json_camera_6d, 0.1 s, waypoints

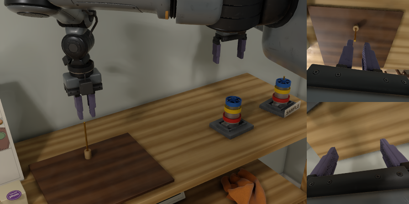R 274 -165 1456, 1 88 48, -91 21 -36, 94. L -189 30 1121, 2 88 48, 92 -20 34, 24. Base. Camera 1549, -1 -88 -48
{"right": {"position": [0.274, -0.165, 1.456], "rotation": [0.411, 0.433, -0.802, -0.911, 0.208, -0.355], "gripper": 0.094}, "left": {"position": [-0.189, 0.030, 1.121], "rotation": [-0.397, -0.439, 0.806, 0.918, -0.205, 0.340], "gripper": 0.024}, "base": [0.000, 0.000, 0.000]}

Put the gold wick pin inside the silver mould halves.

{"right": {"position": [0.274, -0.168, 1.457], "rotation": [0.411, 0.434, -0.802, -0.912, 0.208, -0.354], "gripper": 0.094}, "left": {"position": [-0.195, 0.032, 1.121], "rotation": [-0.398, -0.450, 0.799, 0.917, -0.203, 0.343], "gripper": 0.024}, "base": [0.000, 0.000, 0.000]}
